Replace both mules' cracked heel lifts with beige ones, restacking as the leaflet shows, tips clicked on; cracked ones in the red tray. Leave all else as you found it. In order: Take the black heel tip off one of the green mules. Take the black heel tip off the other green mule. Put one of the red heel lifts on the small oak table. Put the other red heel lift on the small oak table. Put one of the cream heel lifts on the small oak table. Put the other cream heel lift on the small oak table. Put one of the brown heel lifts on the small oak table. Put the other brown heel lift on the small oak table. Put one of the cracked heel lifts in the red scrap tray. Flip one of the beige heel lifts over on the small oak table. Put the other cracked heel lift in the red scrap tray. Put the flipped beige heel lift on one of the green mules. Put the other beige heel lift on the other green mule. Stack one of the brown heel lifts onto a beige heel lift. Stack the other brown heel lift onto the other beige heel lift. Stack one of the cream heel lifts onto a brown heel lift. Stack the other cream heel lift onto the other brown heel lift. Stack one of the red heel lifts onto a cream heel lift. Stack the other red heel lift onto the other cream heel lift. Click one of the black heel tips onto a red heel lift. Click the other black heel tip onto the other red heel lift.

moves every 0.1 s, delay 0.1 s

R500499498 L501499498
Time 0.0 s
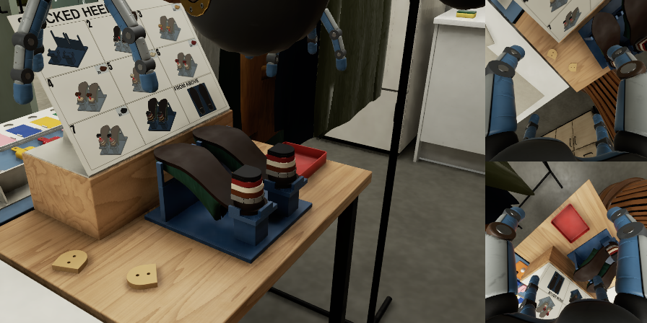C526 R526565517500600500451500413195t500390679i609500679m500609679r391500679e577513427 L443545420500600500549500587195t500610679i610500679m500390679r390500679e501507339

R500499496t500506500i494500500m500494500r506500500
R500500494t500512500i489500500m500489500r511500500
R499502488t500511500i489500500m500489500r511500500
R497504482500501500500t500508500i489500500m500489500r511500500
R496505474t500505500i489500500m500489500r511500500
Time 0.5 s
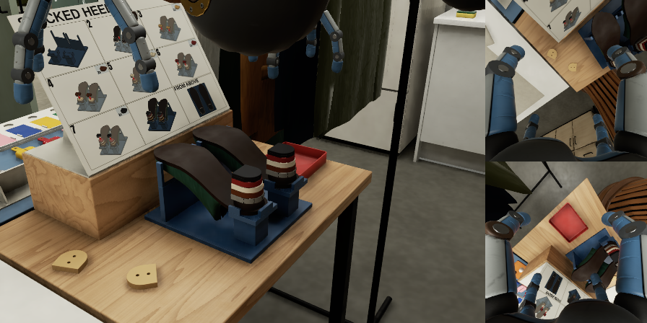C526 R525567512500600500450500413173t500403679i596500679m500596679r404500679e579514424 L443545420500600500549500587195t500610679i610500679m500390679r390500679e501507339

R495506468500501500500t500505500i489500500m500489500r511500500
R494508463500502500500t500506500i489500500m500489500r511500500
R492509459500502500500t500507500i489500500m500489500r511500500
R492510458500502500500t500508500i489500500m500489500r511500500
R492509457t500508500i489500500m500489500r511500500
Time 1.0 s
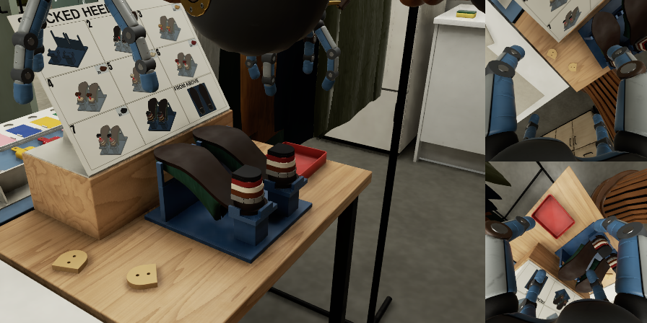C526 R521571494501600500448500415148t500412679i580500679m500580679r420500679e585514414 L443545419500600500549500587195t500610679i610500679m500390679r390500679e501507339

R493509458500502501500t500509500i489500500m500489500r511500500
R493510458t500509500i489500500m500489500r511500500
R493510460500502500500t500509500i488500500m500488500r512500500
R493508463t500509500i488500500m500488500r512500500
R494506468499501500500t500510500i488500500m500488500r512500500 L500500499
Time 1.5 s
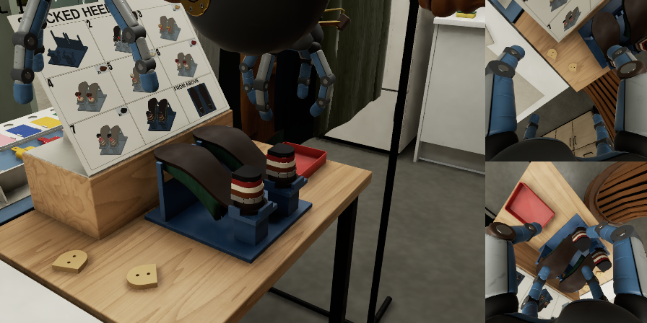C526 R517577472501600501445501417117t500427679i563500679m500563679r437500679e594513403 L443545419500600500549500587195t500610679i610500679m500390679r390500679e501507339

R496505474t500512500i487500500m500487500r513500500
R498504481t500512500i487500500m500487500r513500500
R499502487500501501500t500512500i489500500m500489500r511500500
R500500493t500513499
R500500497500500500500t500513499
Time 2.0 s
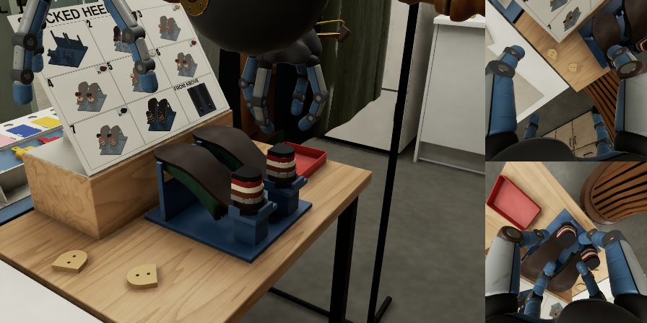C526 R515579461500600500443500418080t500445679i545500679m500545679r455500679e599512398 L443546419500600500549500587195t500610679i610500679m500390679r390500679e501507339

Rt500503499i494500498m500494498r506500498
Rt500508497i484500494m500484494r516500494
R501499499t500504500i501500500m500501500r499500500
Rt500504499i497500499m500497499r503500499
Rt500508498i492500497m500492497r508500497
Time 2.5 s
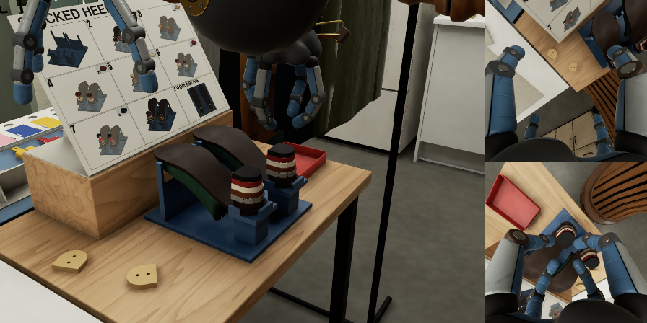C526 R515579461500600500444500417060t500457677i537500677m500537677r463500677e599512398 L443546420500600500549500587195t500610679i610500679m500390679r390500679e501507339

R502499498t500500502i505500502m500505502r495500502
Rt500498502
R501499498i510500503m500510503r490500503
hold
hold
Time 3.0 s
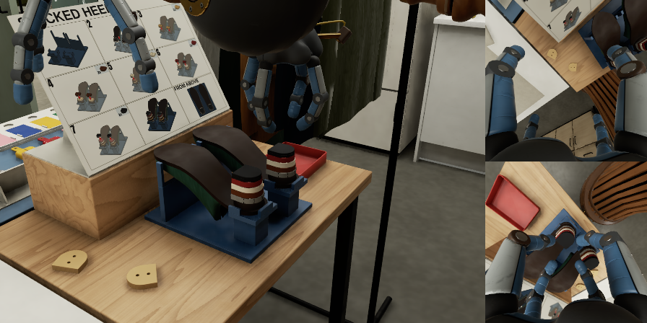C526 R516579460500600500444500417064t500458679i542500679m500542679r458500679e599512398 L443546419500600500549500587195t500610679i610500679m500390679r390500679e501507339

R501502499t500503500i497500500m500497500r503500500
R501507499t500503499i496500499m500496499r504500499
R502512499t500509497i487500495m500487495r513500495
R502515499t500501500i499500500m500499500r501500500
R502516498t500504499i493500498m500493498r507500498
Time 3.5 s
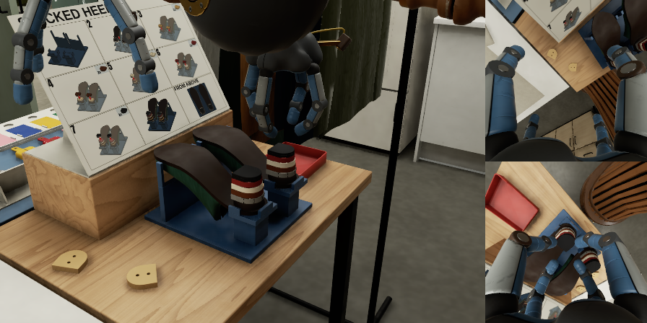C526 R516583461500600500444500417051t500464677i534500676m500534676r466500676e599512398 L443546419500600500549500587195t500610679i610500679m500390679r390500679e501507339

R501516498t500497502i505500503m500505503r495500503
R501516499t500502500i497500500m500497500r503500500
R502516499t500498501i505500502m500505502r495500502
R501512499500500501500t500498501
R501508498
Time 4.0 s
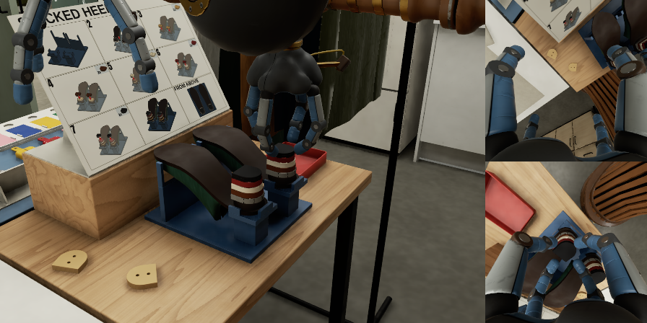C526 R516593460500600500444500417053t500463678i536500678m500536678r464500678e599512398 L443546419500600500549500587195t500610679i610500679m500390679r390500679e501507339

R501503499
hold
hold
Rt500503500i497500500m500497500r502500500
Rt500505500i495500500m500495500r505500500
Rt500505500
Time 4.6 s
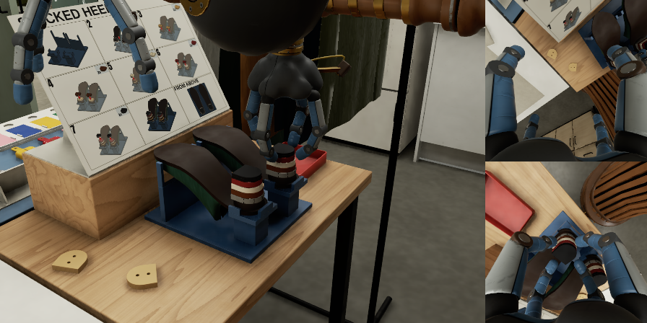C526 R516594461500600500444500417055t500463679i537500679m500537679r462500679e600512398 L443546419500600500549500587195t500610679i610500679m500390679r390500679e501507339

Rt500505500i495500500m500495500r505500500
Rt500505500i495500500m500495500r505500500
Rt500505500i495500500m500495500r505500500
Rt500505500i495500500m500495500r505500500
Rt500500499i500500499m500495500r502500500
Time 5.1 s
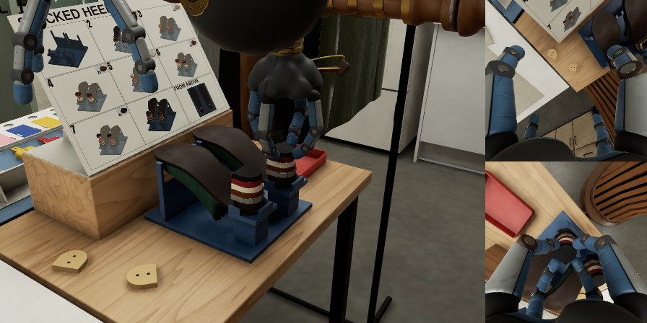C526 R516594461500600500444500417040t500470680i531500680m500530680r469500680e600512398 L443546419500600500549500587195t500610679i610500679m500390679r390500679e501507339

Rt500505497i494500497m500494497r506500497
Rt500511495i485500493m500486493r515500493
Rt500516493i479500490m500480489r520500489
Rt500516493i477500489m500479489r522500489
Rt500515492i478500489
hold
Rt500515492m500478488
hold
Ri477499489m500477488r522500489
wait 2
R500498499
hold
R500498499
R501497499
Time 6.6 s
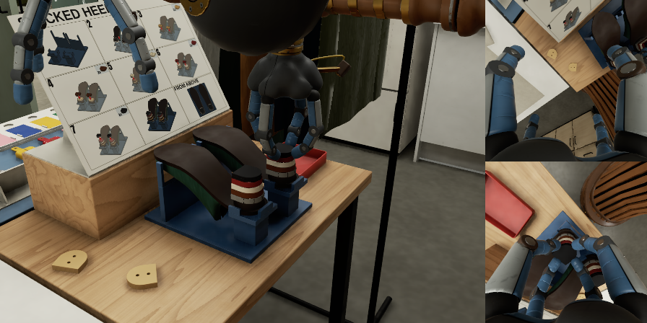C526 R516594460500600500444500417037t500472678i529500678m500528678r471500678e600512398 L443546419500600500549500587195t500610679i610500679m500390679r390500679e501507339

hold
R501497498
hold
Ri478500489r523499488
R501498499
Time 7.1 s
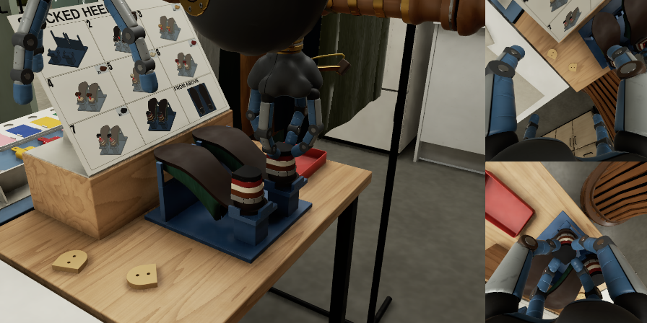C526 R516593461500600500444500417037t500472678i529500678m500528678r471500679e600512398 L443546419500600500549500587195t500610679i610500679m500390679r390500679e501507339

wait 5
Lt500498500i495500501r505500501
Lt500478507i486500504r514500504
Li486500504r514500504
Lt500478505i486500503r514500503
Lt500478503i486500503r514500503
Lt500478502i486500502r514500502
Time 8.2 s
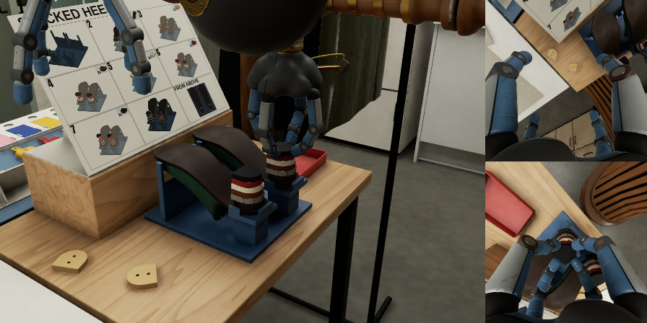C526 R516593461500600500444500417037t500472678i529500678m500528678r471500679e600512398 L443546419500600500549500587178t500587686i595500683m500390679r405500683e501507339

Lt500478501i486500502r514500502
Lt500478499i486500501r514500501
Lt500478498i486500501r514500501
Lt500478496i486500500r514500500
Lt500479495i486500499r514500499
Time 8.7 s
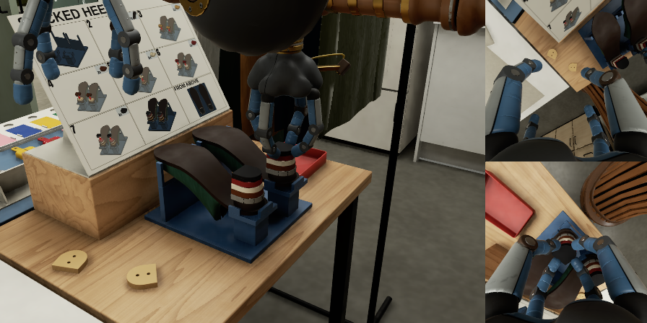C526 R516593461500600500444500417037t500472678i529500678m500528678r471500679e600512398 L443546419500600500549500587141t500551687i574500685m500390679r426500685e501507339

Lt500481495i487500499r513500499
Lt500483495i489500500r511500500
Li491500500r509500500
L501498498i491500500r509500500
L501498497i490500499r510500499
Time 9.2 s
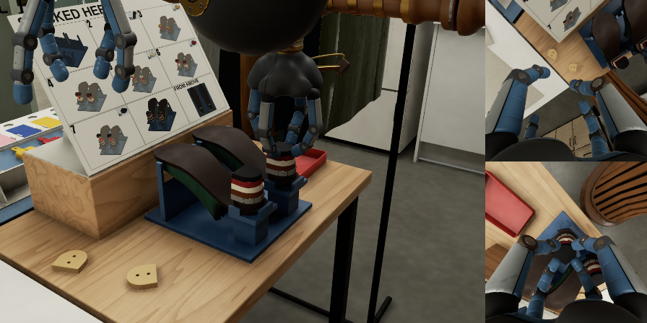C526 R516593461500600500444500417037t500472678i529500678m500528678r471500679e600512398 L443546419500600500549500587112t500521679i555500685m500390679r445500685e501507339

Li490500499r510500499
Li490500499r510500499
Li491500499r509500499
Li491500499r509500499
L502500500i490500498r510500498
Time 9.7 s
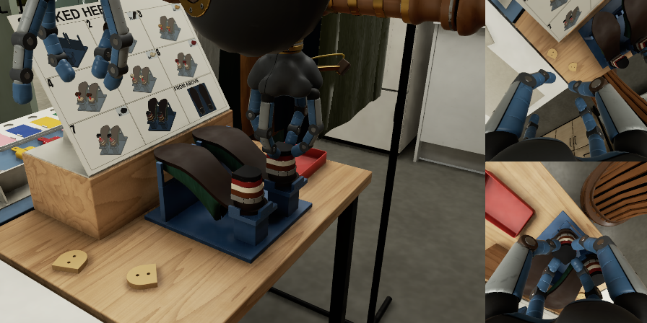C526 R516593461500600500444500417037t500472678i529500678m500528678r471500679e600512398 L443545419500600500549500587110t500520679i540500684m500390679r460500684e501507339

R501499498 L504500502501499499500i490500498r510500498
Rt500515493i479500489m500477487r524499487 L506502507503497496500i490500498r510500498
R501500499 L509504513505495494500i491500497r509500497
L512505518506494493500i491500497r509500497
R501500499 L516506522508493491500i494500498r506500498
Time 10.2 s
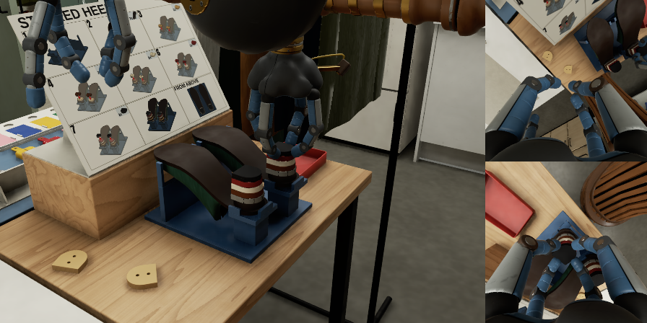C526 R516594461500600500444500417037t500472679i529500678m500528678r471500679e600512398 L445547423505600504545494589110t500520679i526500681m500390679r474500681e501507340

L518508525509491489500
R500500499 L518508527509491488500
R500500499 L518508527509491488500
L518509527510490488500
L518509527510490488500
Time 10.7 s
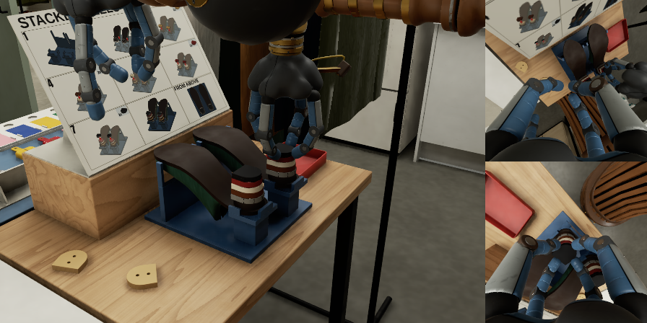C526 R516594461500600500444500417037t500471679i529500678m500528678r471499678e600512398 L455551438523595520527474593110t500520679i520500679m500390679r480500679e501506343

L519509527510491489500
L519509526510490489500
L519509526510490488500
L519510526510490488500
L519510527510490489500
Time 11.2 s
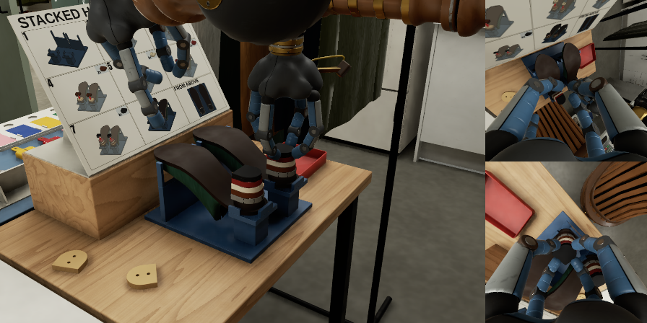C526 R516594461500600500444500417037t500471679i529500678m500528678r471499678e600512398 L466556455537583541502455589110t500520679i520500679m500390679r480500679e503506343

Rm499478488 L519510527510490489500
L519509526510490488500
L519510525510491489500
L517511523509491490500
L514511519507493492500
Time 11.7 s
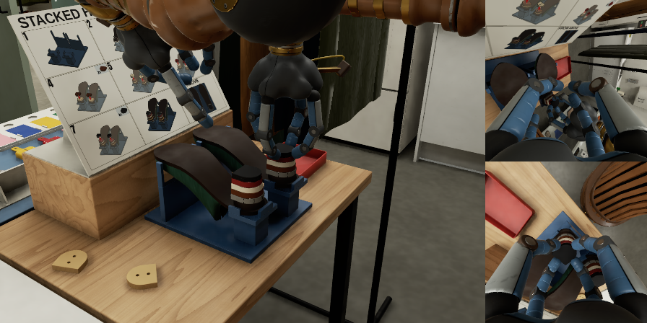C526 R516594461500600500444500417037t500471679i529500678m500528678r471499678e600512398 L476561472545565561475443578110t500520679i520500679m500390679r480500679e506507344

L512511515504496496500
L511511514
L510512513
L509513512
L510513511
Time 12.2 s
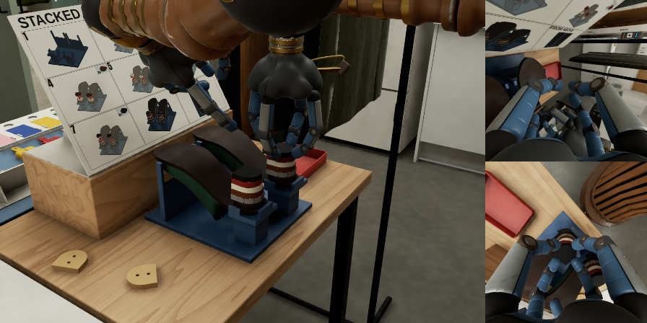C526 R516594461500600500444500417037t500471679i529500678m500528678r471499678e599512398 L482568482545557568466441573110t500520679i520500679m500390679r480500679e506505348

L510513511
L509512511
L507510509
L505507505
L503503502
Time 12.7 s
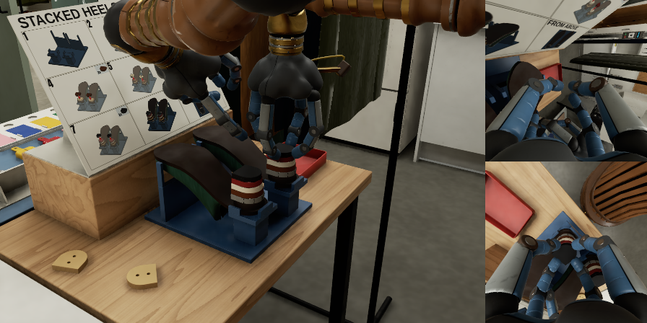C526 R517594461500600500444500417037t500471679i529500678m500528678r471499678e600512398 L487575489545557568466440573110t500520679i520500679m500390679r480500679e505502354

hold
hold
hold
L501501498
L501502499
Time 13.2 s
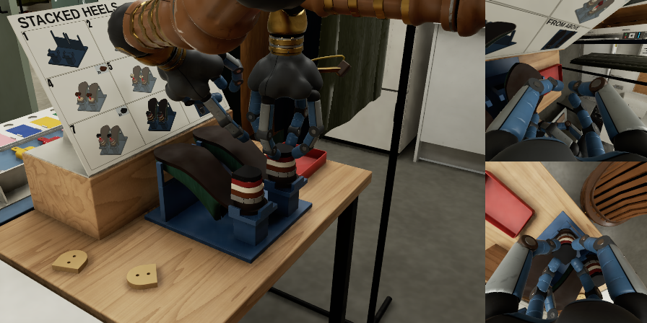C526 R516594461500600500444500417037t500471679i529500678m500528678r471499678e600512398 L488576490545558568466440573110t500520679i520500679m500390679r480500679e505502355

Rt500516492i478499489m500479489r523500488 L500503499
L500503499
L500503499
L501503499
L500503498
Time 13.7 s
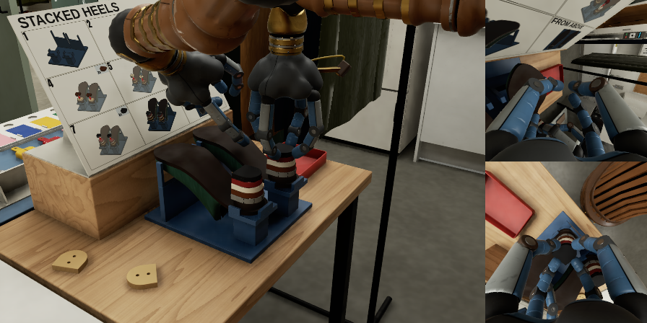C526 R517594461500600500444500417037t500471679i529499678m500528678r471500678e600512398 L488579490545558568466440573110t500520679i520500679m500390679r480500679e504501356

L500503498
L500503499
L500503499
L500503498
L501504498
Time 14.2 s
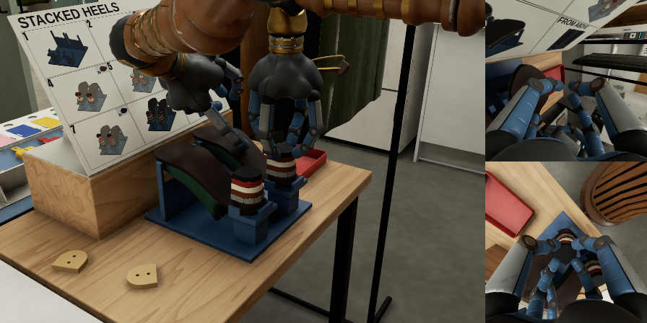C526 R517594461500600500444500417037t500471679i529499678m500528678r471500678e600512398 L488581490545557568466440573110t500520679i520500679m500390679r480500679e504501357

L501504498
L501504498
L500504499
L500504499
L501498498
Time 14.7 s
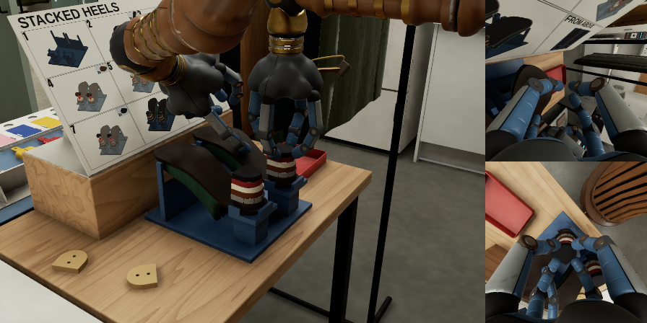C526 R517594461500600500444500417037t500471679i529499678m500528678r471500678e599512398 L488583490545558568466441573109t500520679i520500679m496391679r480500679e503500359

hold
L501498499
hold
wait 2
Ri478500489r523498488 L500501499
L500502499
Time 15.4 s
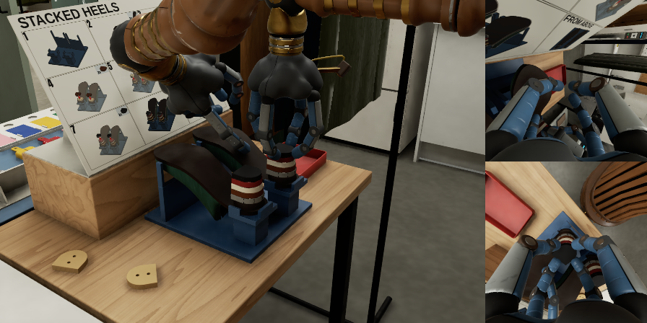C526 R517594461500600500444500417037t500471679i529499678m500528678r471500678e599512398 L488583490545558568466441573110t500520679i520500679m498390679r480500679e503500358

L500502499
L500502500
L500503500
L500503500
hold
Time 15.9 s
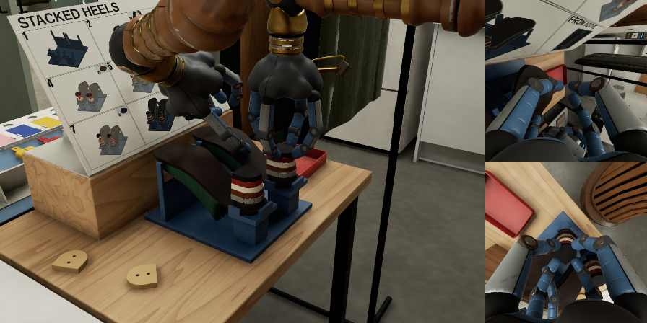C526 R516594460500600500444500417037t500471679i529499678m500528678r471499678e599512398 L487584490546558567465442574110t500520679i520500679m494391679r480500679e502499360

hold
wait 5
L500502499503500503500
L501503499504500503500
L501504499504500504500
L501505499504500504500
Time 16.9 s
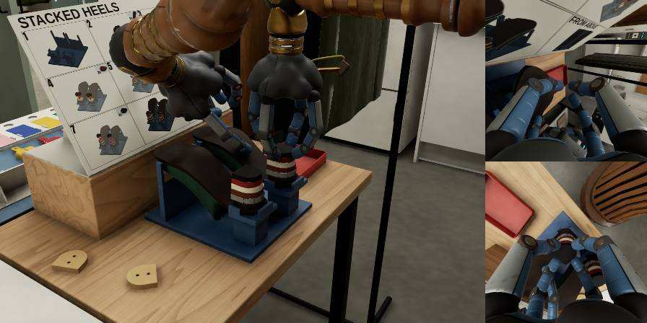C526 R517594460500600500444500417037t500471679i529499678m500528678r471499678e599512398 L487584490545558567466441574109t500520679i520500679m491391679r480500679e502499360

L501505499505500504500
L501506499505499504500
L501505500505499504500
hold
hold
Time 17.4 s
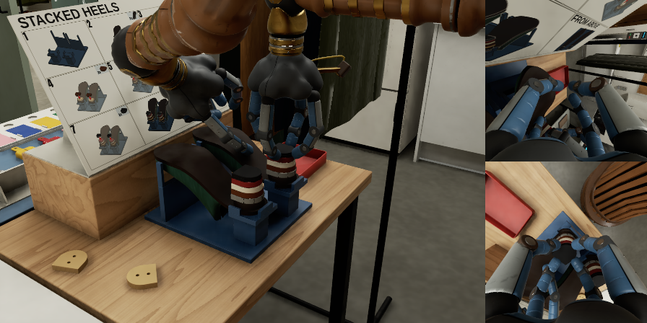C526 R517594460500600500444500417037t500471679i529499678m500528678r471499678e599512398 L487585489544559568467440573108t500520679i520500679m486392679r480500679e503499360

hold
L501503500
hold
hold
hold
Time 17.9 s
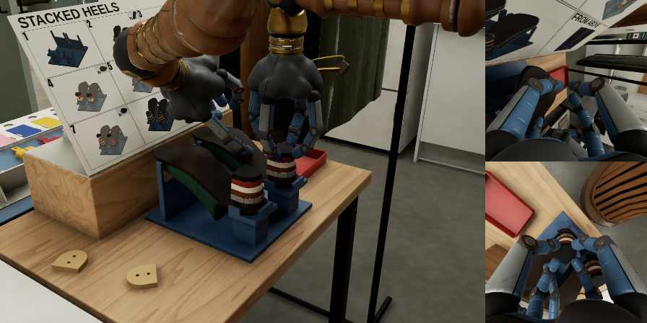C526 R516594461500600500444500417037t500471679i529499678m500528678r471499678e599512398 L488586490544559568467440573110t500520679i520500679m487390678r480500679e503500359

R501498499
hold
R500497499
R500498499
R500498499
R500498499
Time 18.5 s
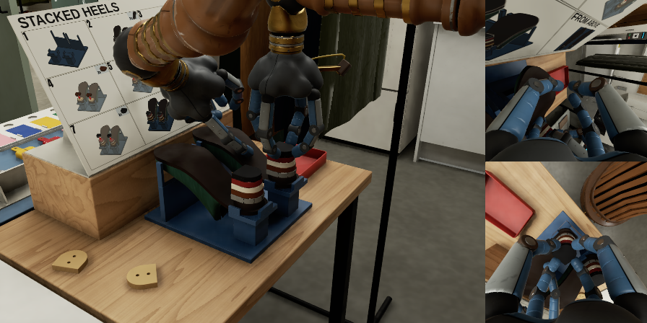C526 R517593461500600500444500417037t500471679i529499678m500528678r471499678e599512398 L488586490543559568467440573110t500520679i520500679m487390678r480500679e503500359

R500497499
hold
R501498499i478500489m499479489r523500488
hold
hold
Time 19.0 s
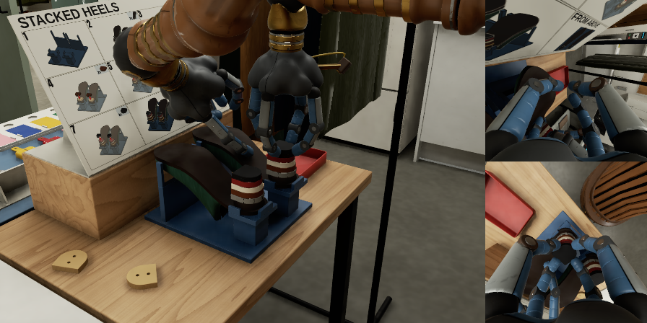C526 R517593460500600500444500417037t500471679i529500678m500528678r471499678e600512398 L488586490543559568467440573110t500520679i520500679m487390678r480500679e503500359

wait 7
R499500499
hold
hold
hold
R500496499 L500499499
R500494499 L499495498
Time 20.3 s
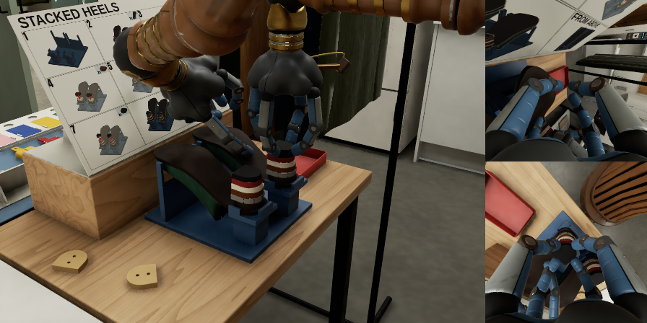C526 R516593460500600500444500417037t500471679i529500678m500528678r471499678e599512398 L488586490543559568467440573110t500520679i520500679m487390678r480500679e503500359

R501492499i478499489m501479489r523501488 L497490496504501502500
R501490499 L495486493504501501500
R500489498 L494485491503501501500
R500489498 L494486489502501500500
R501490498 L492489485
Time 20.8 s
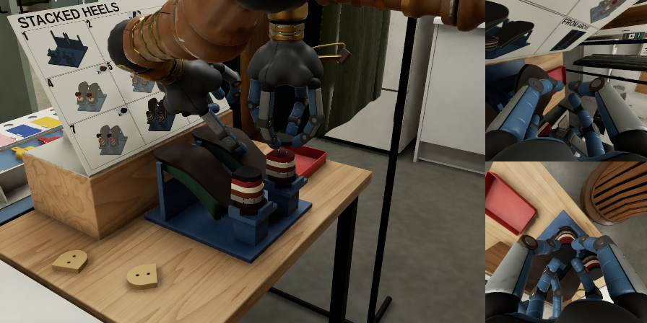C526 R516588461500600500444500417037t500471679i529499678m501528678r471500678e600512398 L486581487543557570467438571111t500520679i520500679m499389679r480500679e505503354

R501490499 L488490481
R500490499 L485491477
R500490499 L483491476
R500489498 L483492475
R500489498 L483491475
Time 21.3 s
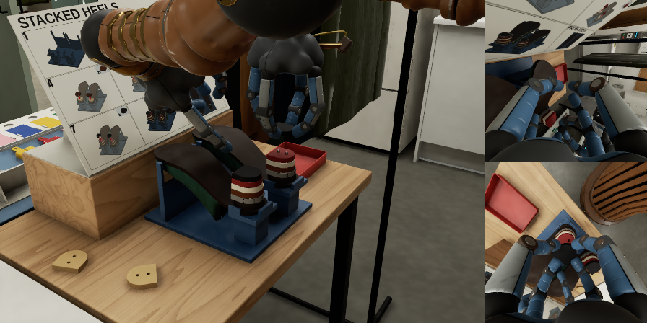C526 R516583461500600500444500417037t500471679i529499678m501528678r471500678e600512398 L479576477544556570468437571110t500520679i520500679m500390679r480500679e506506345

R501492499m499479489 L486493478
R501493499 L488494483
L493496488
L496497492
L498497496
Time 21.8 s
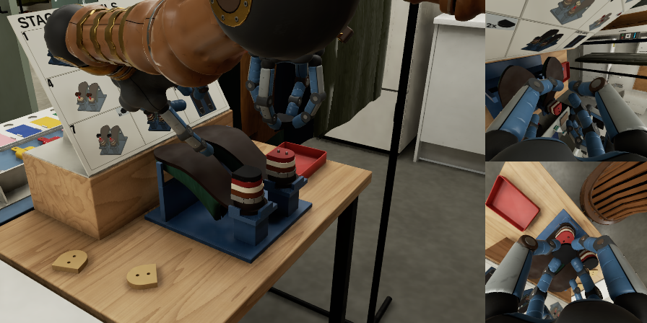C526 R516579461500600500444500417037t500471679i529499678m500528678r471500678e600512398 L472572467544556570467437570110t500520679i520500679m500390679r480500679e506508339

hold
hold
Rt500517491i478501488r523499488
hold
hold
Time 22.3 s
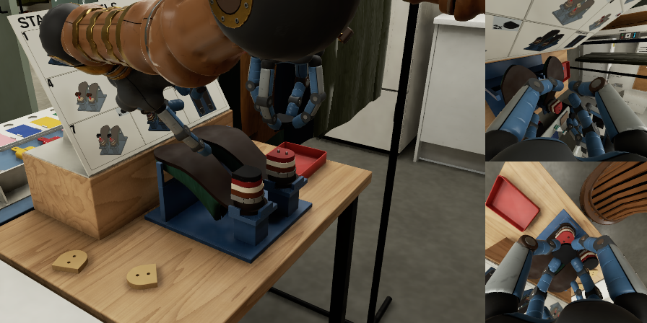C526 R516579461500600500444500417037t500472679i529499678m500528678r471500678e600512398 L471572466544556570467437571110t500520679i520500679m500390679r480500679e506508339

R503500501500498500500
R507501504500495500500
R512502508500491500500
R516503512500487500500
R519504515500484500500
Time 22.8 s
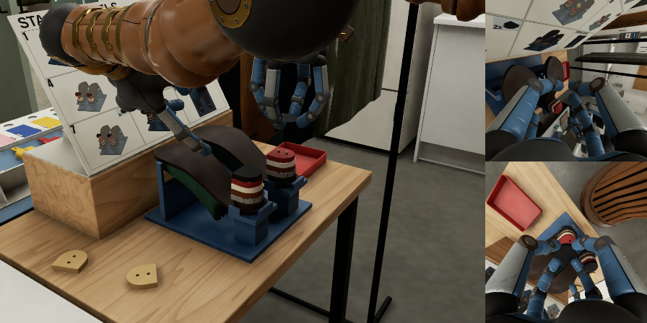C526 R519580463500600500450500413037t500472678i529500678m500528678r471499678e601512398 L471572466544556570467437571110t500520679i520500679m500390679r480500679e506508339

R521504516501483500500
R521504516501482500500
R521504516500482500500
R521505516500483500500t500516492i478499489r523501488
R520506515501483500500
